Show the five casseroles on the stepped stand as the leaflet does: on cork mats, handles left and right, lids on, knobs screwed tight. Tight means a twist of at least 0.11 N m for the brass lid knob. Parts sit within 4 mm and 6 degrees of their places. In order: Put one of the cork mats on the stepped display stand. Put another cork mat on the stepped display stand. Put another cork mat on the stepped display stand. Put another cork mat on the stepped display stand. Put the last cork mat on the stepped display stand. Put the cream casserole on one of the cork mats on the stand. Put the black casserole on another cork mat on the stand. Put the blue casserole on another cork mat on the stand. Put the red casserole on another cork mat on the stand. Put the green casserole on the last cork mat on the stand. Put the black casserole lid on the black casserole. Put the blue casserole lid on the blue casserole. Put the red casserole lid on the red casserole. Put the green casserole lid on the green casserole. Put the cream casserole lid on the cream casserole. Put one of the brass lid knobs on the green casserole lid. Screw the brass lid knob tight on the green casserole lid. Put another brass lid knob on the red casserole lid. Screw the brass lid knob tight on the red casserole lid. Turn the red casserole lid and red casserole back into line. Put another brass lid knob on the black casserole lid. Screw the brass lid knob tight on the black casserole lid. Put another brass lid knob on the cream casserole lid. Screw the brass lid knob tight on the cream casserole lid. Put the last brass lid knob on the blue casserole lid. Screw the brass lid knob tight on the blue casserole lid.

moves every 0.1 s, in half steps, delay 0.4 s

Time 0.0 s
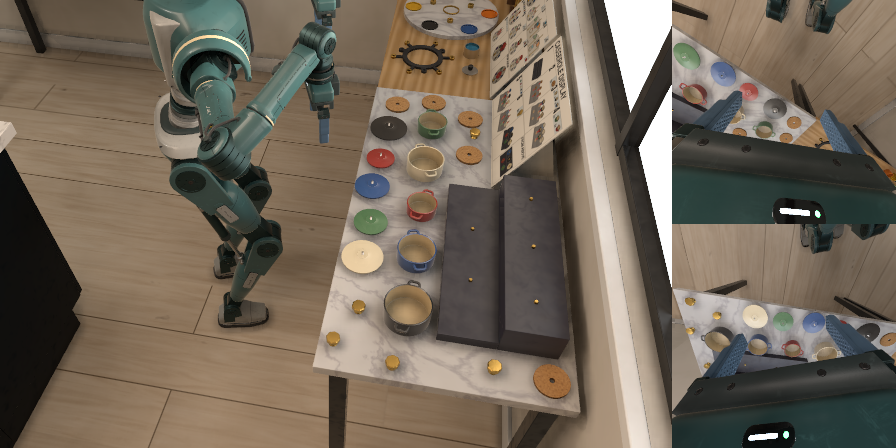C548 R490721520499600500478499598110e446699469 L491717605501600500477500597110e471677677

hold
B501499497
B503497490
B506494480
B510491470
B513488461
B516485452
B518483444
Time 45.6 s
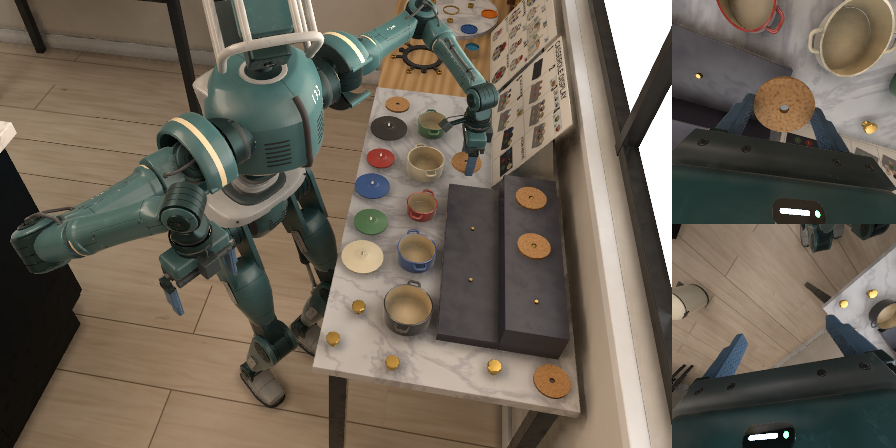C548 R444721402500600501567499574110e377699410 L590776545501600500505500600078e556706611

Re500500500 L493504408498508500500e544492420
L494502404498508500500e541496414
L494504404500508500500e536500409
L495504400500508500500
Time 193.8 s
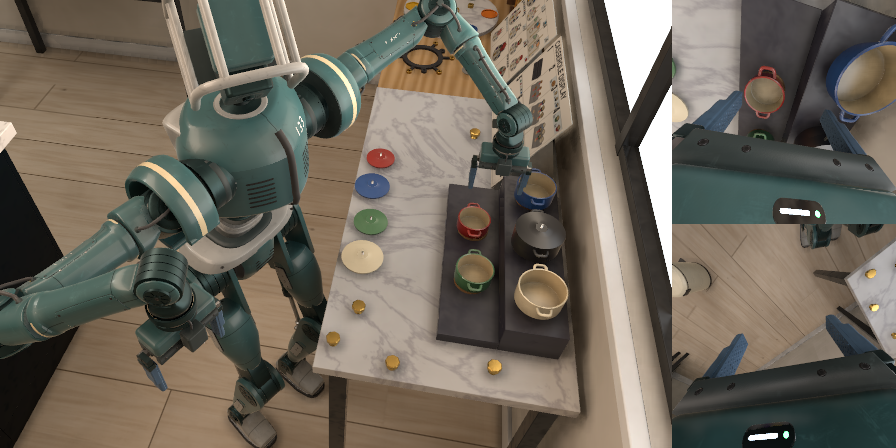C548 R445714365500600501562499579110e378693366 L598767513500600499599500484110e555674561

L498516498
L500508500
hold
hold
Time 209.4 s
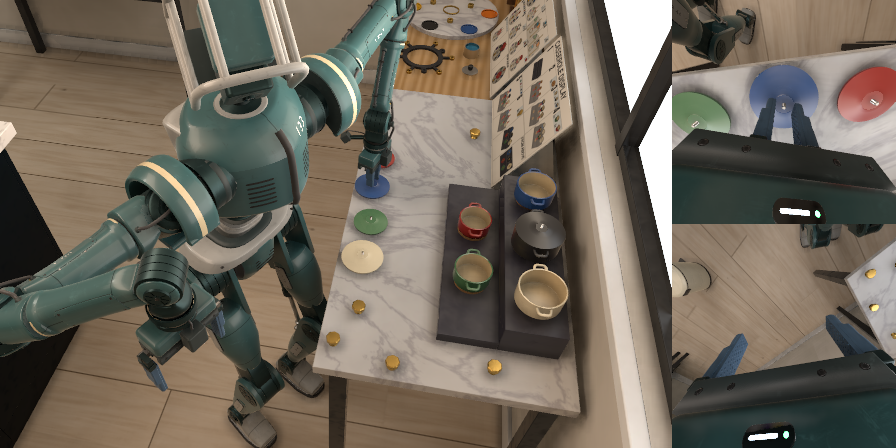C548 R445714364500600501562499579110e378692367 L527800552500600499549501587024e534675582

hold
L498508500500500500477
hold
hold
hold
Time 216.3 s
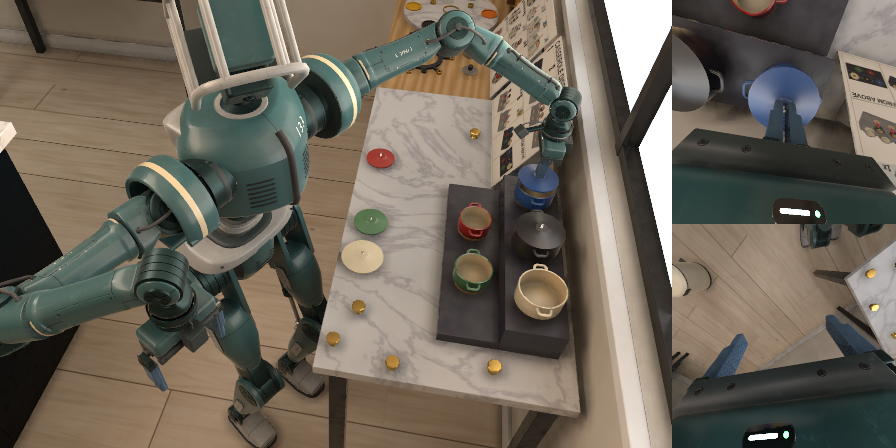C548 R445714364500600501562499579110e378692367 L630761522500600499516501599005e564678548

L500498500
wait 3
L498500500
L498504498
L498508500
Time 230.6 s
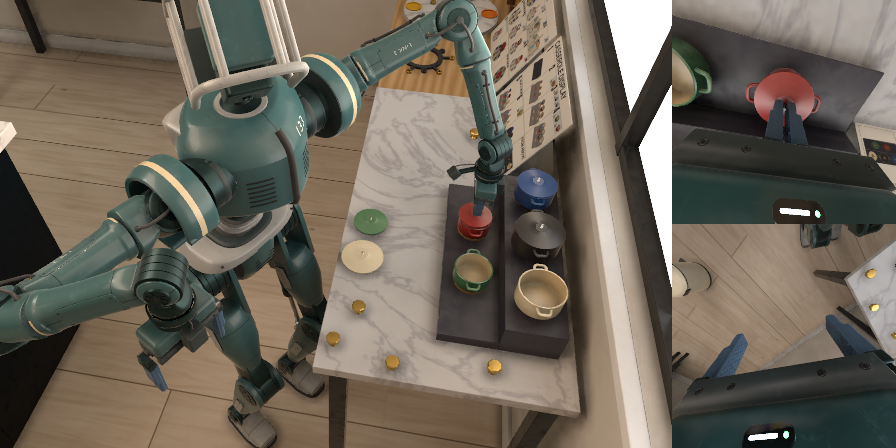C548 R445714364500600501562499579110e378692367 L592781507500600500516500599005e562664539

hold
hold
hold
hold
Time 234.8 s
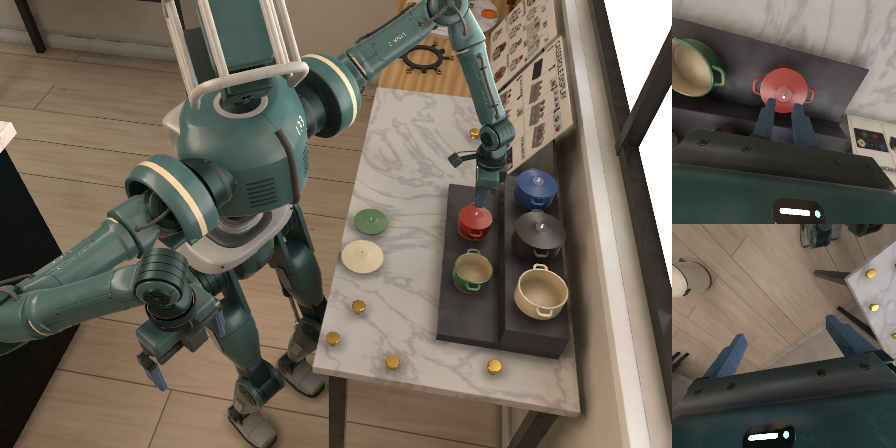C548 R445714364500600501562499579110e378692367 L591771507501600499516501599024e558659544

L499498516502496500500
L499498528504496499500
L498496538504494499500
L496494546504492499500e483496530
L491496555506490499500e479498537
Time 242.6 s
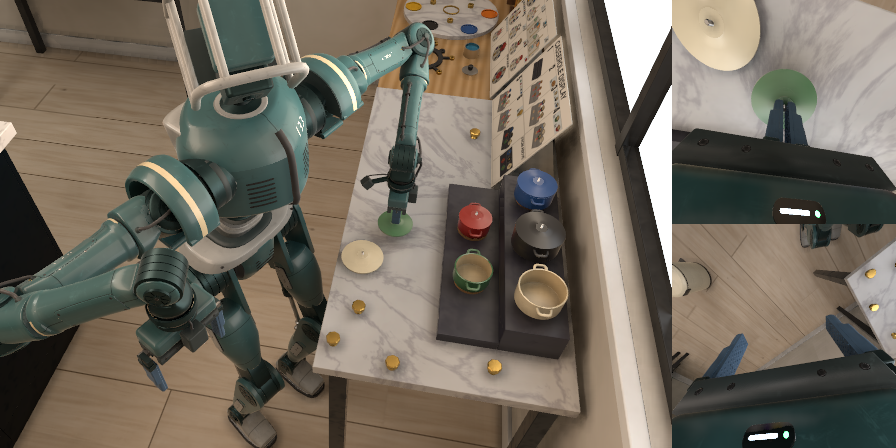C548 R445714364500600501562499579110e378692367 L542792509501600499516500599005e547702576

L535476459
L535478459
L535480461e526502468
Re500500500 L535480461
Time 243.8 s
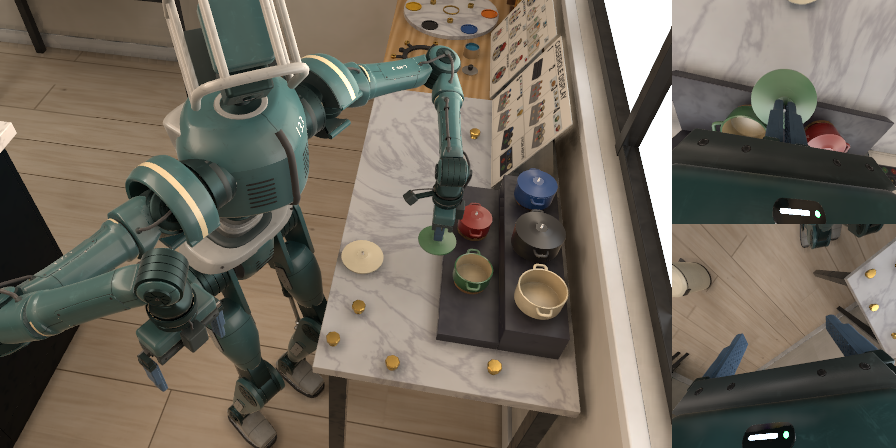C548 R445714364500600501562499579110e378692367 L565778482501600499516500599005e562707558

L545494463
L542498467
L538500470
L530502477
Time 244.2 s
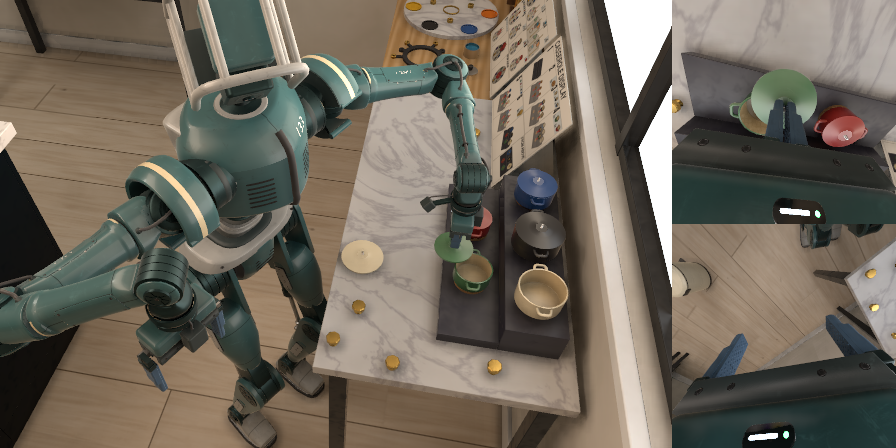C548 R445714364500600501562499579110e378692367 L574774474501600500516500599005e566707550

L523506482
L512512490
L504514499
L502512502
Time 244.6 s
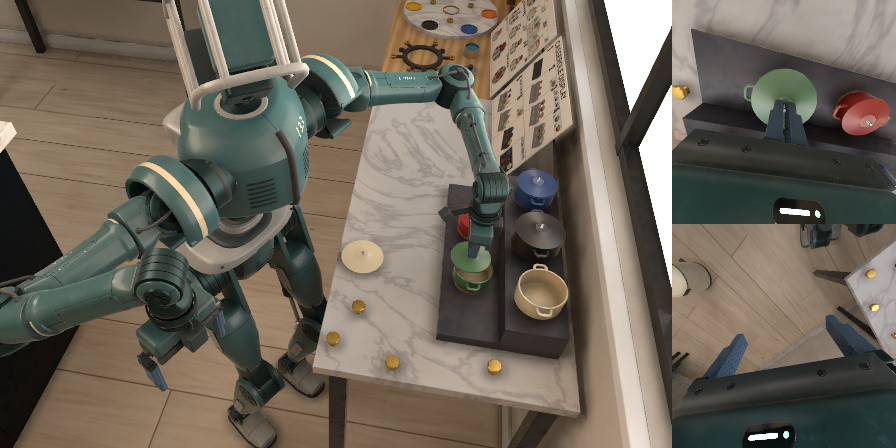C548 R445714364500600501562499579110e378692367 L583774467501600500516500599005e568708542

L500506502
L498502500
hold
hold
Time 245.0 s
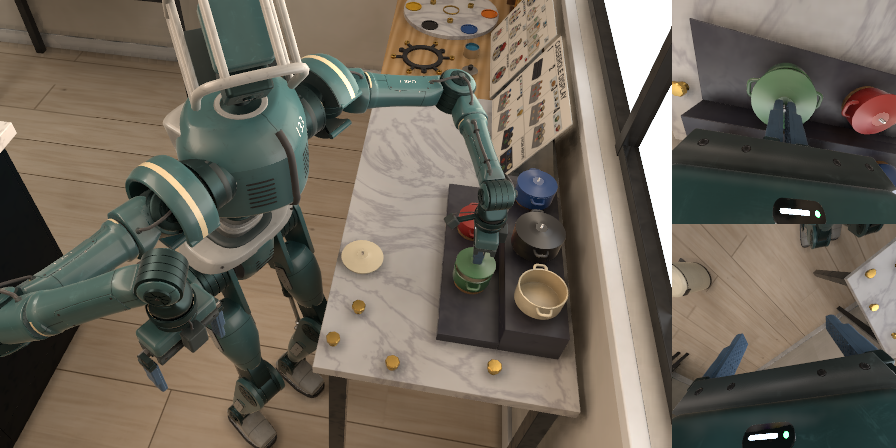C548 R445714364500600501562499579110e378692367 L585777465501600499516500599005e569710539

hold
L500502500
L500506500
L500508502
L498510502
L500510500
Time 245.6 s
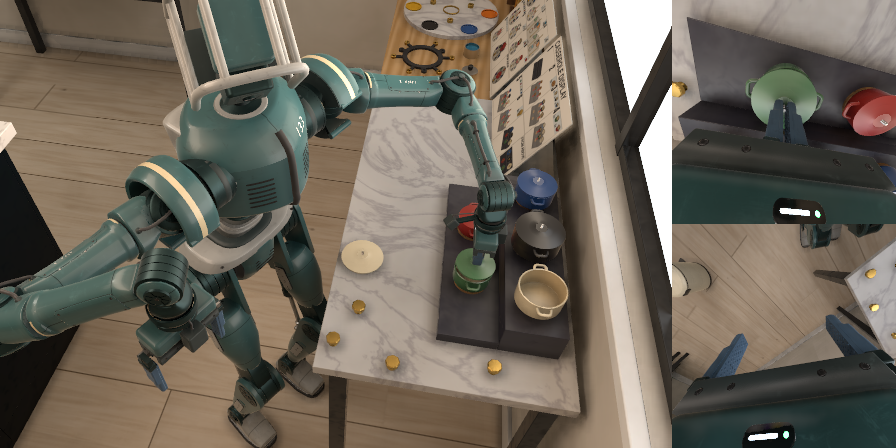C548 R445714364500600501562499579110e378692367 L585778465501600499516500599005e569710539

L500510498
L500506498
L500504498
hold
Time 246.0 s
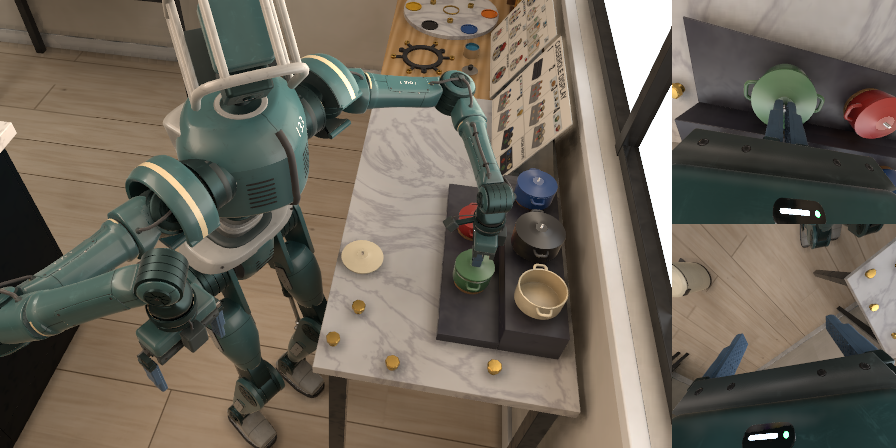C548 R445714364500600501562499579110e378692367 L585780466501600499516500599005e569711539

hold
hold
hold
hold
L500502500500500500519
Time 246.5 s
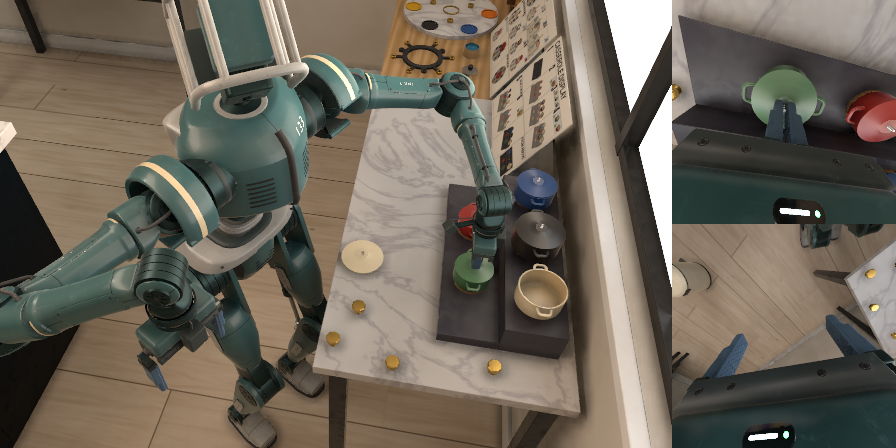C548 R445714365500600501562499579110e378692367 L585782465501600500516500599005e569712538

L500500500
hold
L500498500
L500494500
L500494500
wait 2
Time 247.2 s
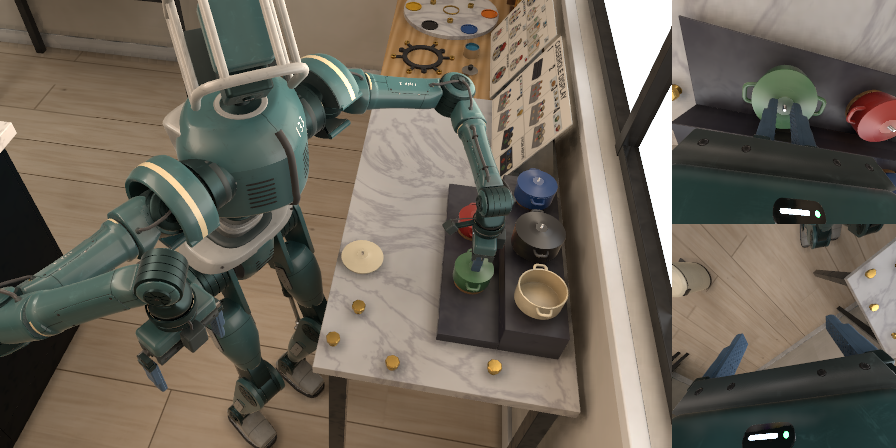C548 R445714364500600501562499579110e378692367 L585782465501600500516500599023e569712538

L500486502e502488502
L497472504
L487464506500502500500
L472464511500504500500
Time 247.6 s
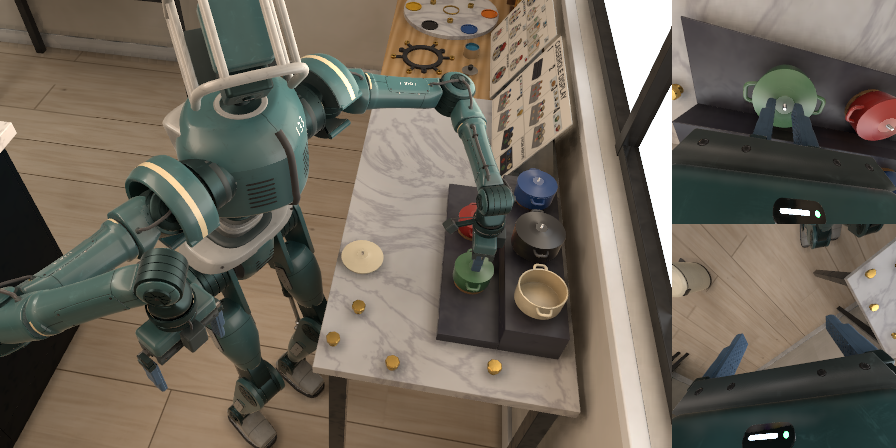C548 R445714364500600501562499579110e378692367 L585781465501600500516500599024e569712538

L448480518500506500500
L429500524500508502500
L420512527500510502500
L418518527500510500500
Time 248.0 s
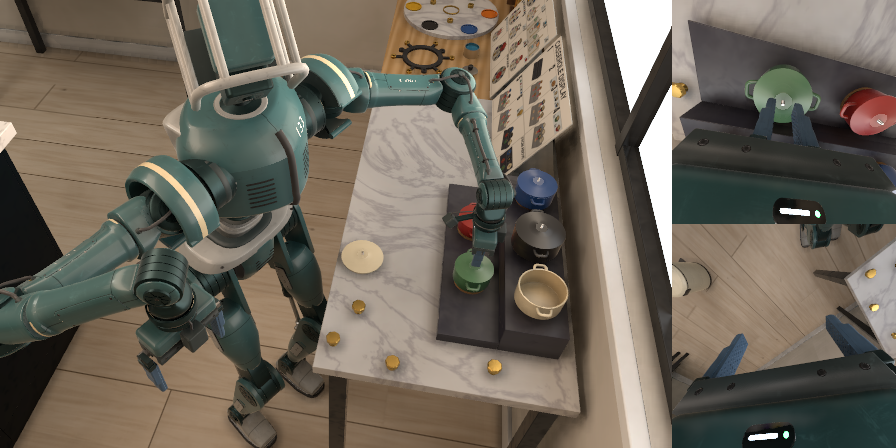C548 R445714364500600501562499579110e378692367 L584776466501600500516500599024e569709540

L419526525500510500500
L421534525502510500500e494508511
L421540525502510502500e494510509
Re500500500 L424544528500508502500e492516509
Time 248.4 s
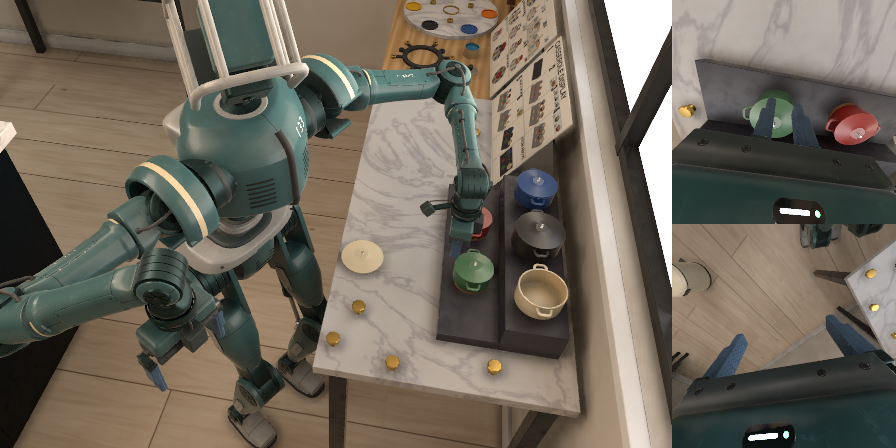C548 R445714364500600501562499579110e378692367 L570775471501600499522501598024e567708546

L424546528500508500500
L429544524500510500500
L427538522500510500500
L429532522500508500500
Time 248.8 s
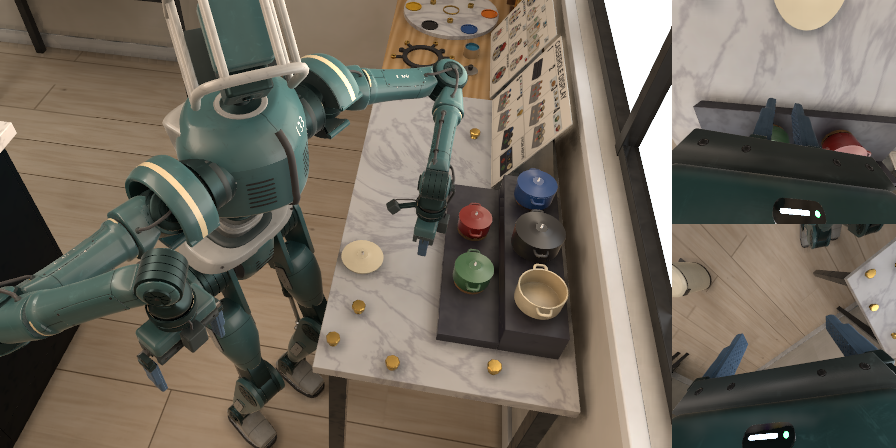C548 R445714364500600501562499579110e378691367 L552782476501600500529500596024e565711549

L434528519500506502500
L440524516500506502500
L451520512500506500500
L462516510
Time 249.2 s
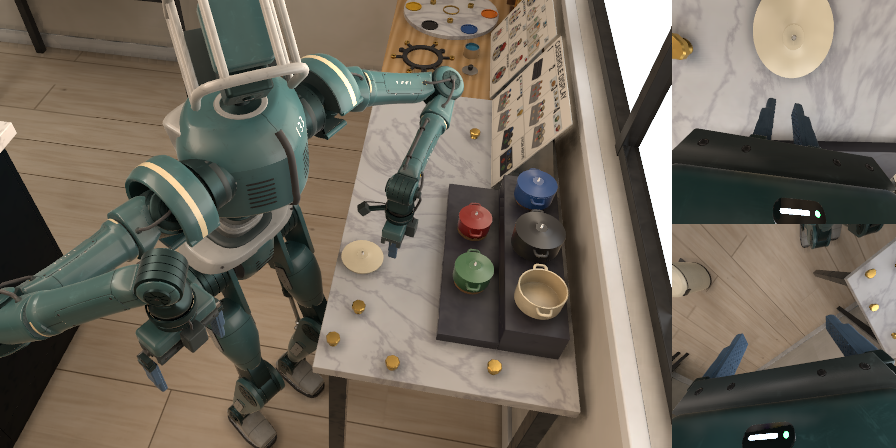C548 R445714364500600501562499579110e378692367 L536791482501600500536500593024e564716550

L477510506
L487504504
hold
hold
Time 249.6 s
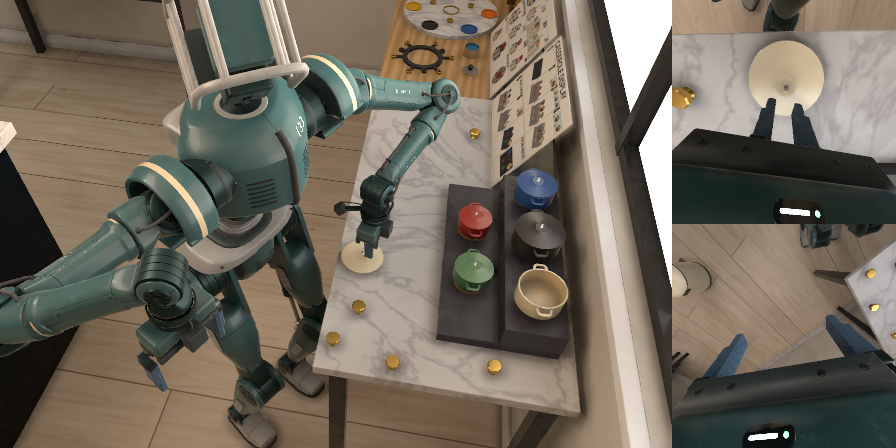C548 R445714364500600501562499579110e378692367 L523796485500600499540501592024e562723548

hold
L500500500500506500500
L500500502500510500500
L498500502500514500500
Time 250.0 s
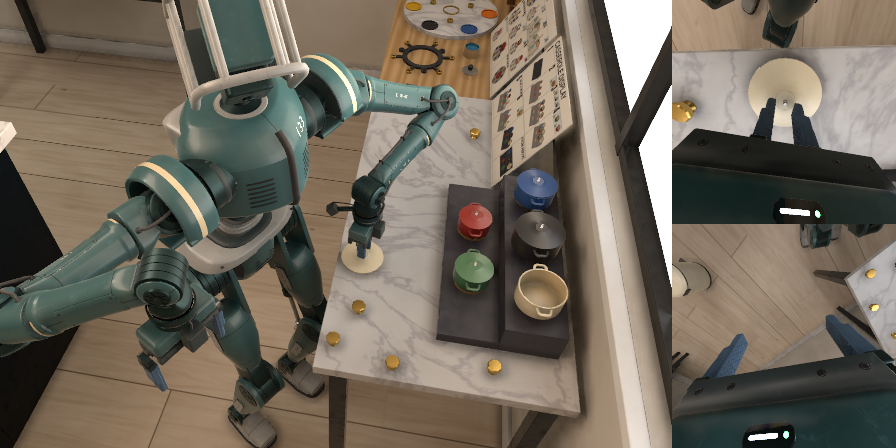C548 R445714364500600501562499579110e378692367 L519798486501600499540500591024e562725547

L498500502500514500500
L498500500500522500500e505492493
Re500500500 L498500500500534500500e508490491
L500502500500538500500e505492493
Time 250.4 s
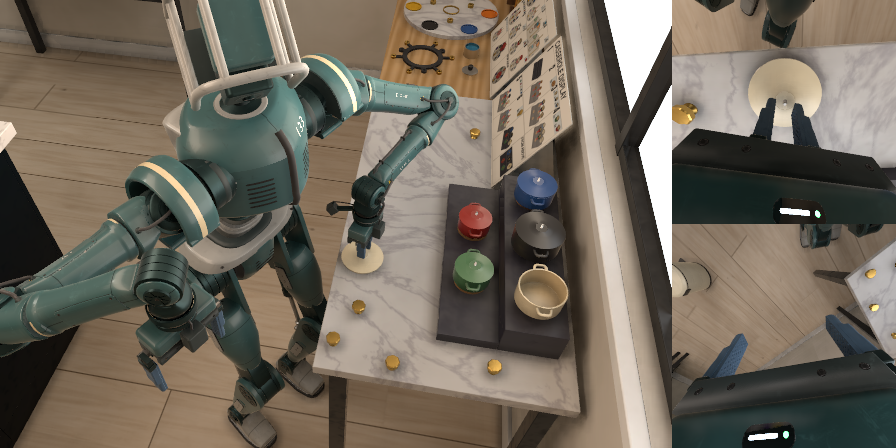C548 R445714364500600501562499579110e378692367 L519798487500600499544500590024e562725547

L500502502500534500500e505496495
Re502502498 L500502500500528500500e505496495
L498500500500524500500
L498500500500520500500
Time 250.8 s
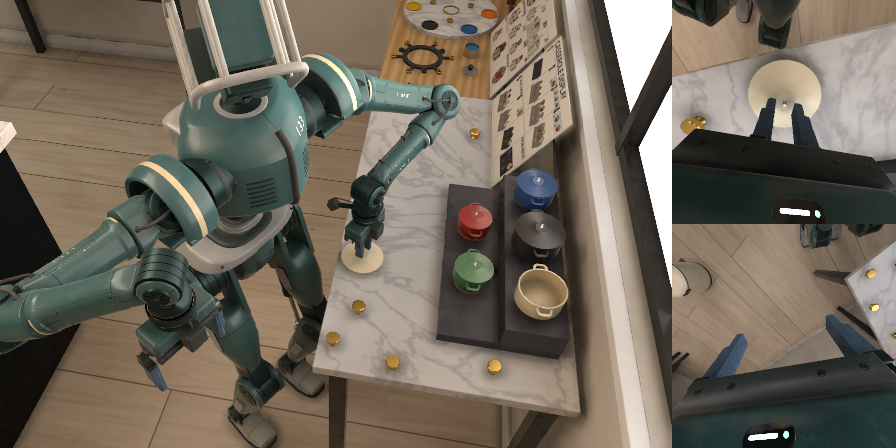C548 R445714364500600501562499579110e378692367 L519798487500600499559500580024e563724545

L498500500500514500500
L498502500500508500500
L498502500500504500500
hold
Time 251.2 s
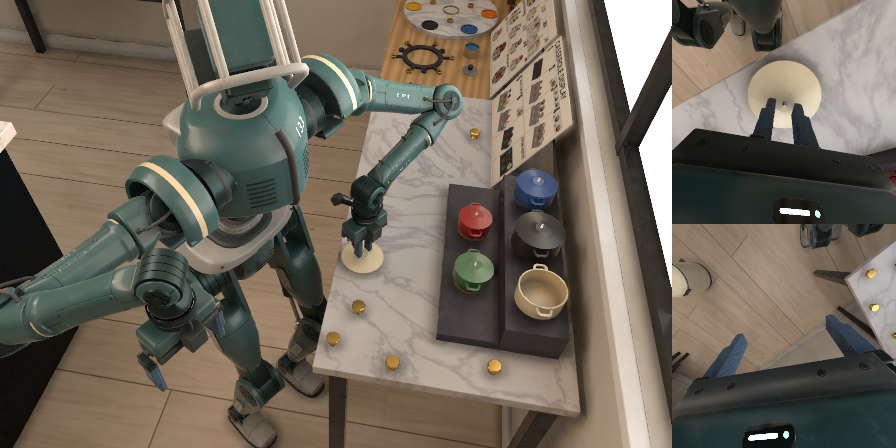C548 R445714364500600501562499579110e378692367 L518798487500600499576500565024e564723544

hold
L502502502
L504506503
L502508500
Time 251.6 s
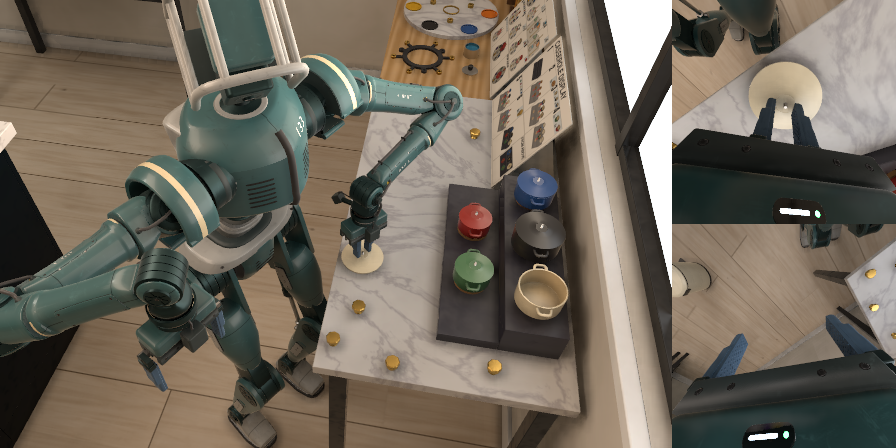C548 R445714364500600501562499579110e378692367 L518798487500600499581501559024e564723544

L500508500
L500508500
hold
L500502500
hold
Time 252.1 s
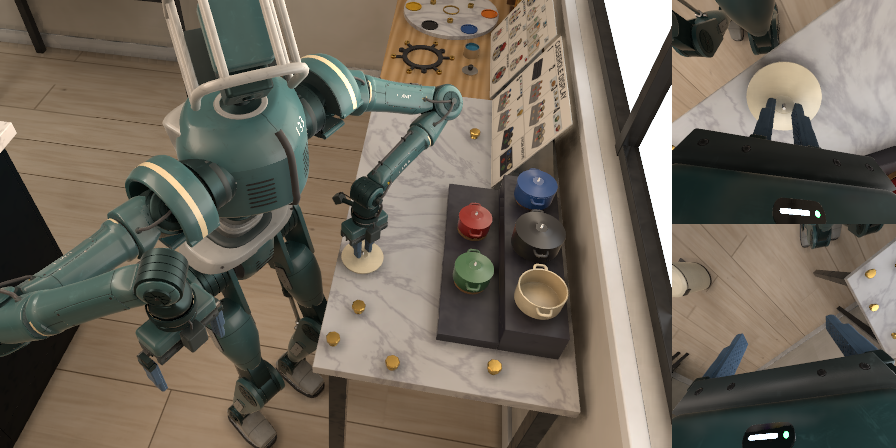C548 R445714364500600501562499579110e378692367 L518800487500600499581501559024e564723544

hold
L500502500500500500476
hold
L500502500
hold
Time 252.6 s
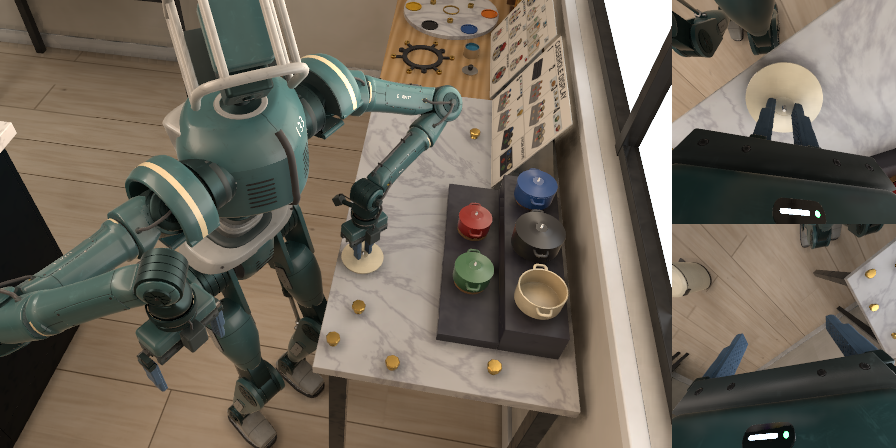C548 R445714364500600501562499579110e378692367 L518801487500600499581501559024e564724544

hold
hold
hold
hold
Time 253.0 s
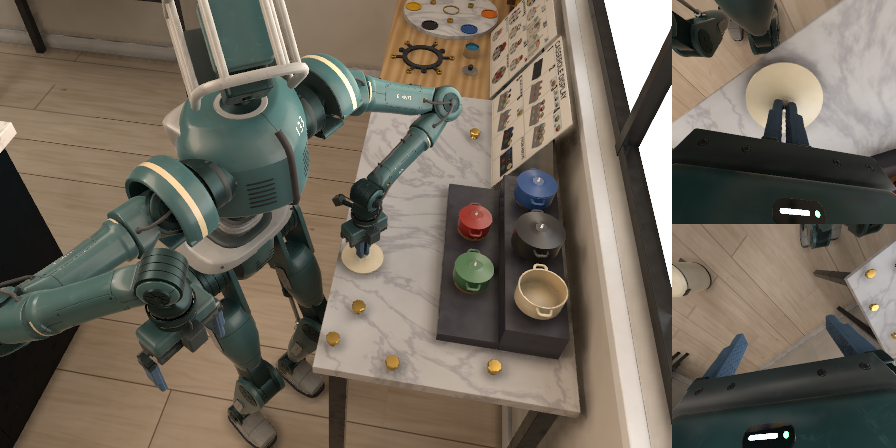C548 R445714364500600501562499579110e378692367 L518801487500600499581500559005e564724544

hold
L502498500
L505492497
L507484493
L512480490500498500500
L517478483500496500500
L524478476500494500500
L529478472500494500500
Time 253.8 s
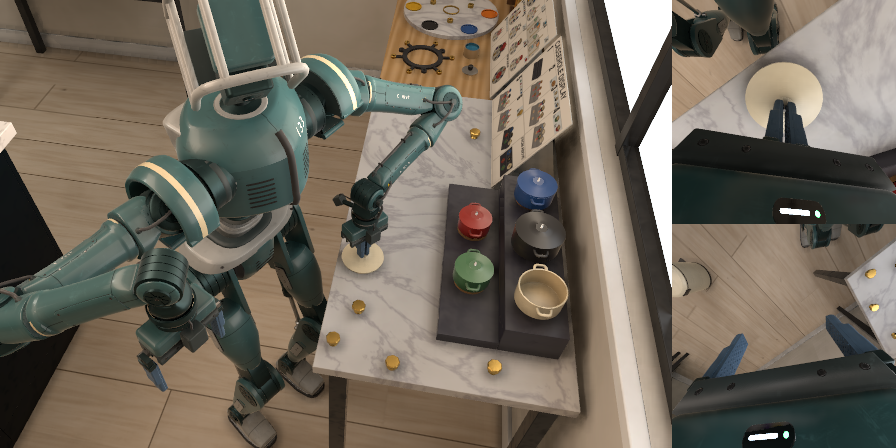C548 R445714364500600501562499579110e378692367 L519800487500600499581501559005e564723544

L533478471500492500500
L538476466500492500500
L539474464500492500500e511480482
L541472464500490498500e511478484
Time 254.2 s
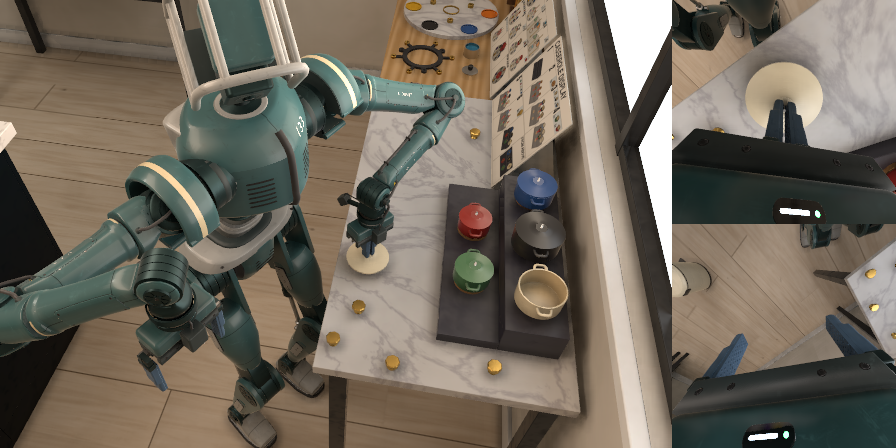C548 R445714364500600501562499579110e378692367 L522796483500600499579501561005e565721543

Re500500500 L540470468498490498500e508482487
L538468470498490500500e508482491
L535466472500488500500e506484489
Re500500498 L536466470500488500500e507484485
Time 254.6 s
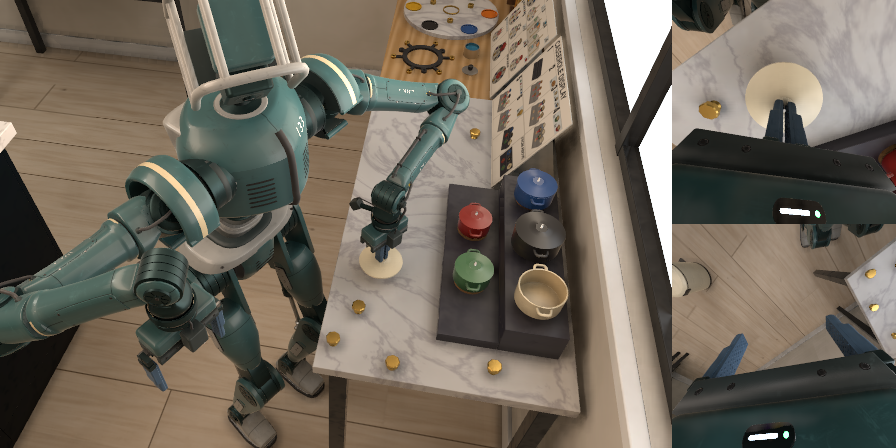C548 R445714365500600501562499579110e378692367 L530791476500600500575501566005e567717540

L536468470500488500500e507484485
Re503506496 L536468468500490500500
L538466468500490498500
L536466470500488498500
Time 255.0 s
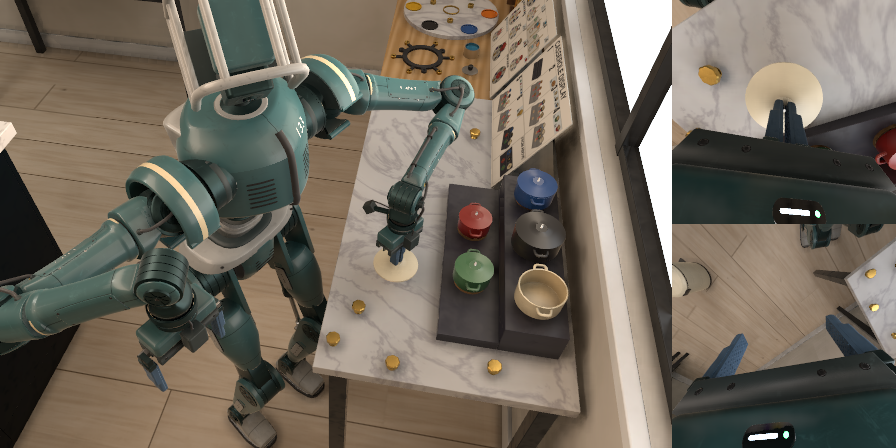C548 R445714364500600501562500579110e377691367 L539785469500600499570501572005e569714538

L536466470498488500500
L538466470498488500500
L538466470500488500500
L541470473500488500500
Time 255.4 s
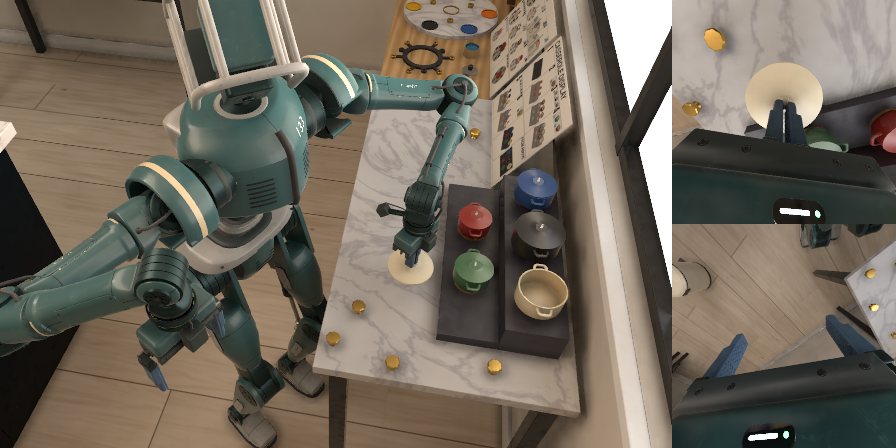C548 R445714364500600501562499579110e378692367 L547778463500600500563500577005e570710534

L544474477500488500500
L548478482500488500500
L547480484500488498500
L547480484498486498500e502486488
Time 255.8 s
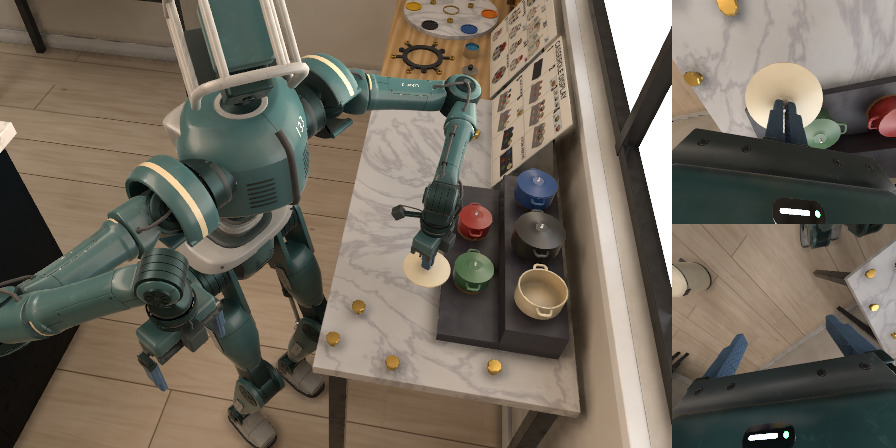C548 R445714364500600501562499579110e378692367 L555771456500600499556501583005e571708530

Re500502500 L550478482498486500500e502484486
L549478484500488500500
L549478484500488500500
L549476484500486500500
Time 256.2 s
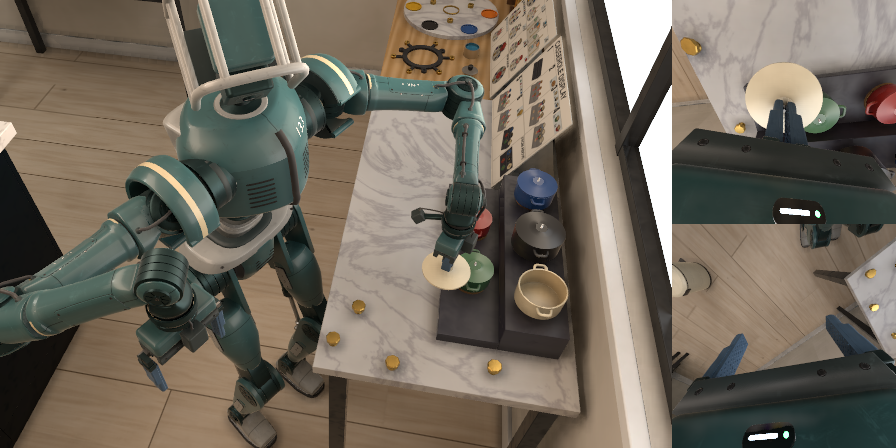C548 R445714364500600501562499579110e378692367 L566766452500600500548500588005e572706527

L551478486500488498500
L553482485500488498500
L553486487500488500500
L555490487500490500500
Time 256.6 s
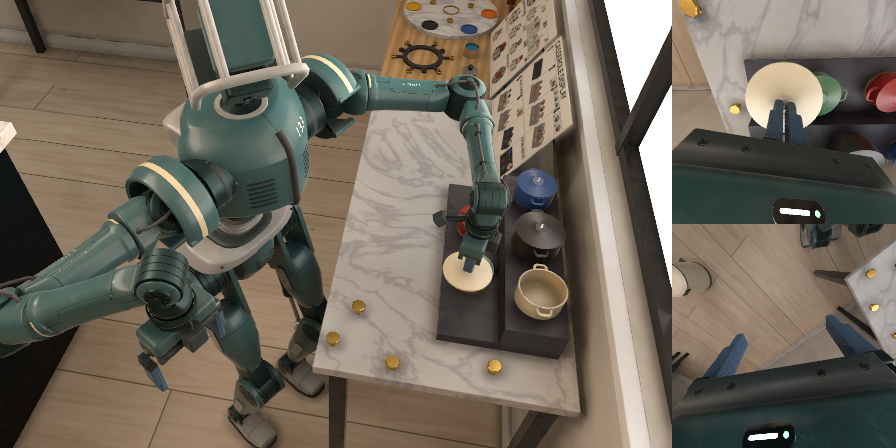C548 R445714364500600501562499579110e378692367 L577762448500600499539501592005e572704524

L557494487500492500500
L557498489498492498500
L557498489498492498500
L556498491500492500500
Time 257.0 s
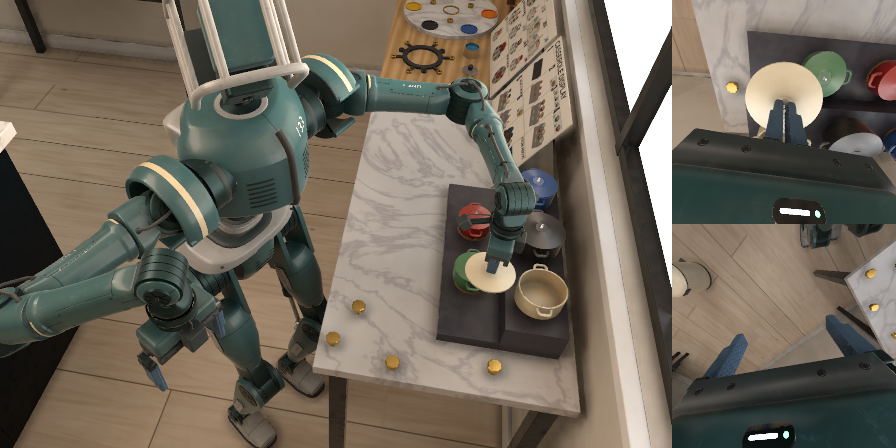C548 R445714364500600501562499579110e378692367 L588759445500600500530500595005e572702519

L554496493500492500500e498490465
Re500498500 L552496493500492498500
L548496490500494498500
L540500493500496500500
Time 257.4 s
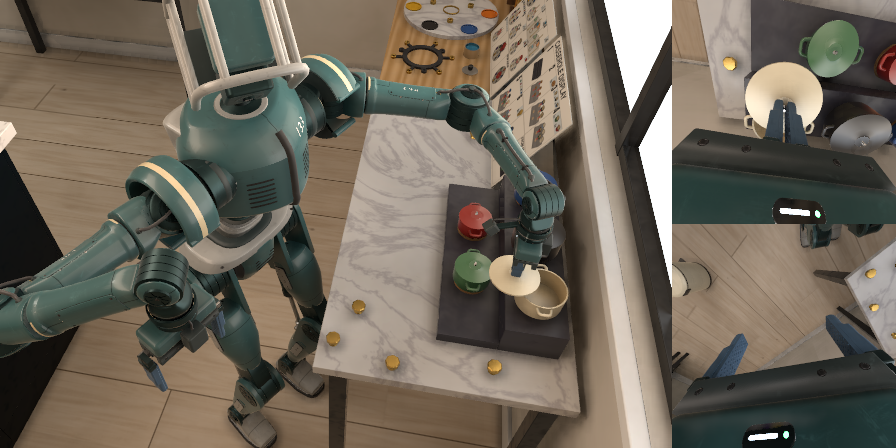C548 R445714364500600501562499579110e378692367 L601758442501600499523501597005e572703513

L531504495500496500500
L519510497
L507514497500498498500
L500510498
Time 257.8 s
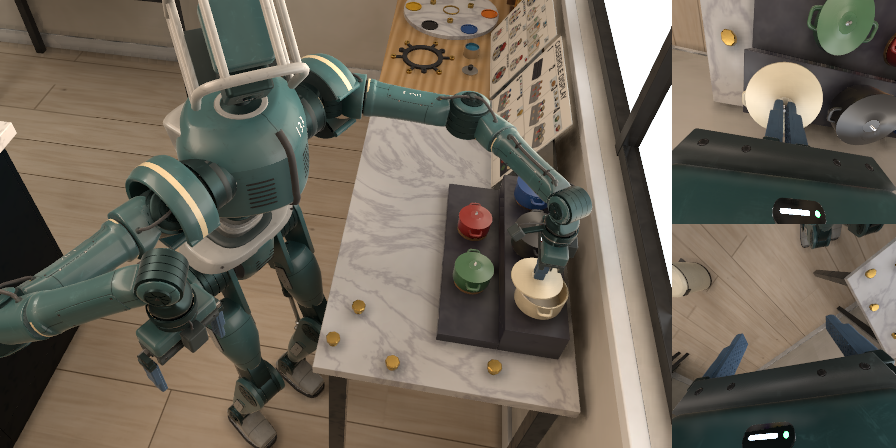C548 R445714364500600501562499579110e378692367 L612758440500600499518501598005e571701504

L500504500
hold
hold
L498498500
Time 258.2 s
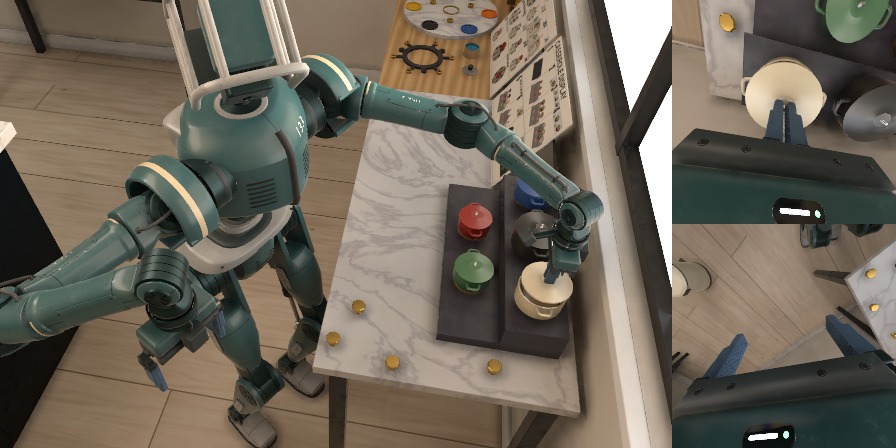C548 R445714364500600501562499579110e378692367 L617761440501600500516500599005e570702499

hold
hold
L500500502
L498502502
L496504501
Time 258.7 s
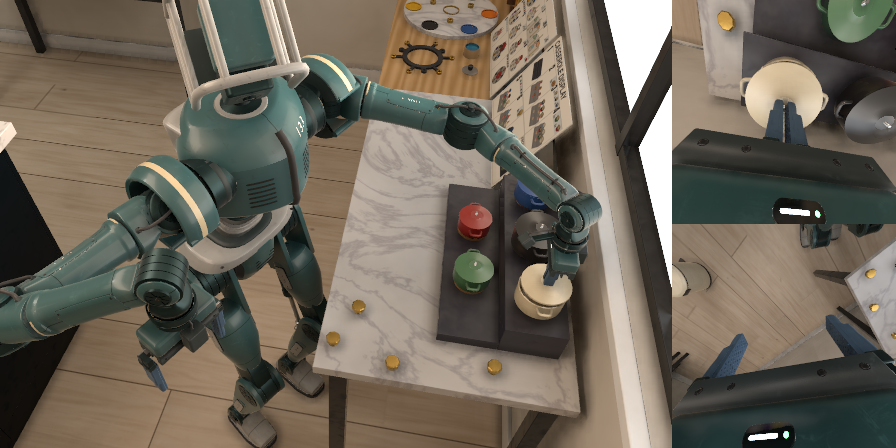C548 R445714364500600501562499579110e378692367 L617762439501600500516500599005e570703499

L496506501
L498506500
L500506500
L500506500
L500506500
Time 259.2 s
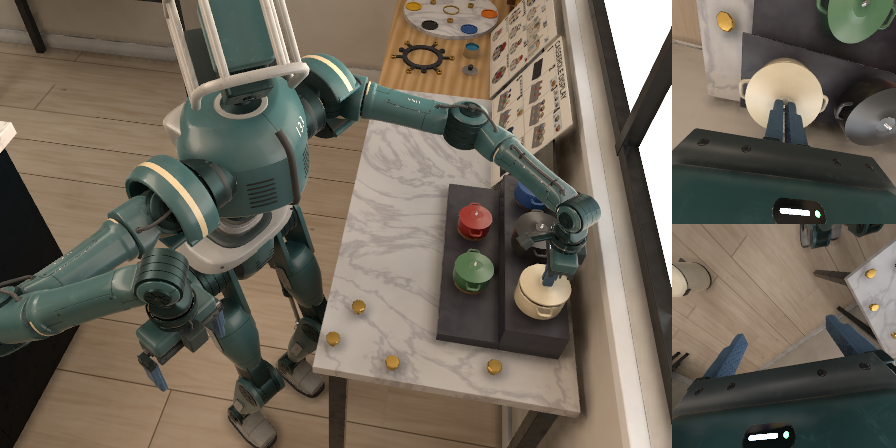C548 R445714364500600501562499579110e378692367 L617763440501600500516500599005e570703500

L500502500
L500500500
hold
hold
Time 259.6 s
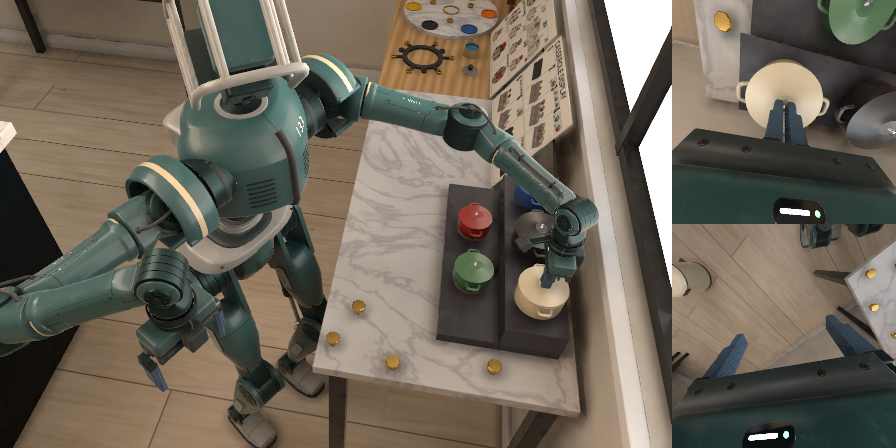C548 R445714364500600501562499579110e378692367 L616765440501600500516500599005e570704500

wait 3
L500500500500500500540
L500498500500500500540
L500498500500500500540
L500498500500500500535
L500496500
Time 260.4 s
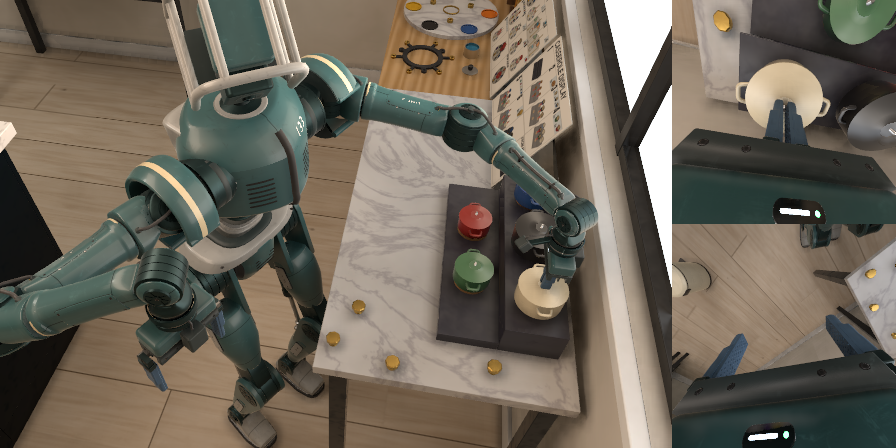C548 R445714364500600501562499579110e378692367 L617765440501600499516500599005e570705500

L500494500
hold
hold
hold
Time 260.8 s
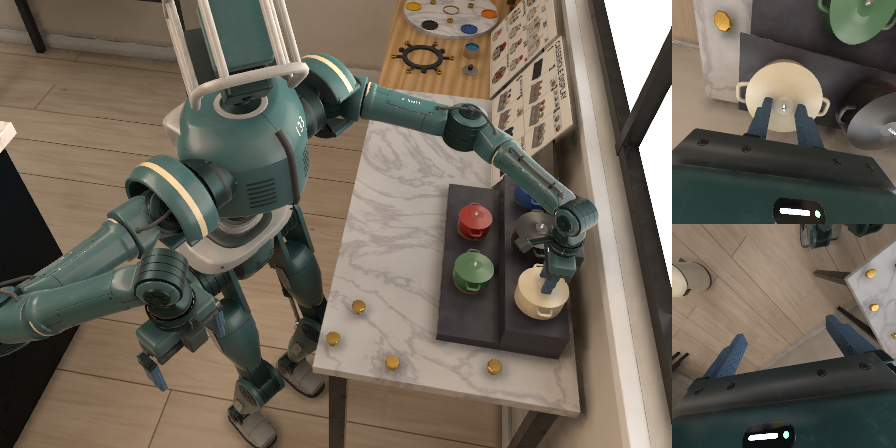C548 R445714364500600501562499579110e378692367 L617765440501600499516500599037e570705500

L498488498
L494474497
L481470495500496500505
L461478489500490500500
L443494480500484500500
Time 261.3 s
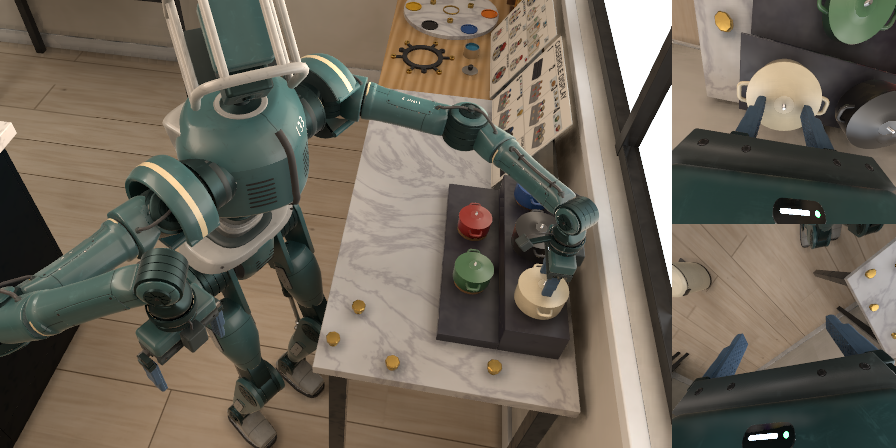C548 R445714364500600501562499579110e378692367 L617764440501600499516500599050e570704500

L428510471500480502497
L418518470500478502500e501506508
Re500502500 L412520471500478500500e501504504
L411520473500480500500
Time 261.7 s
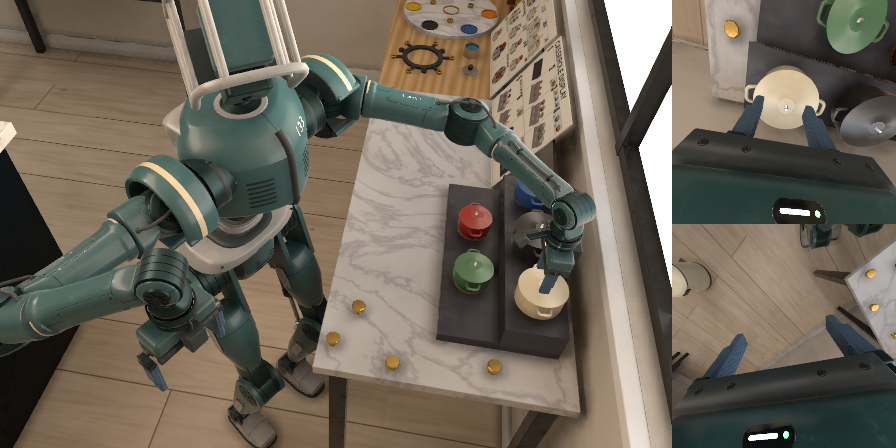C548 R445714364500600501562499579110e378692367 L612759438501600499512501599055e571702502

L413522473500480502500
L418524472500478502500
L420526472500478500500
L420530472500478500500
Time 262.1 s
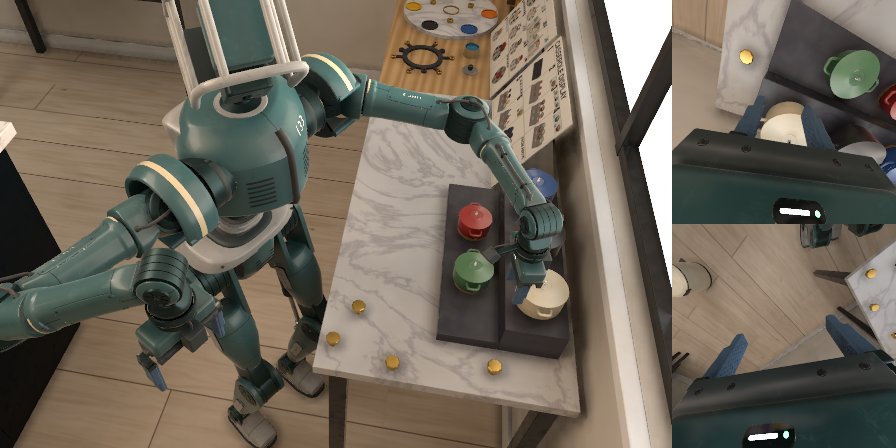C548 R445714364500600501562500579110e378691367 L595762432501600499496501600052e571703504

L418534470500476502500
L420538470500476502500e488518465
L424538469500478500500
L428536468500478500500
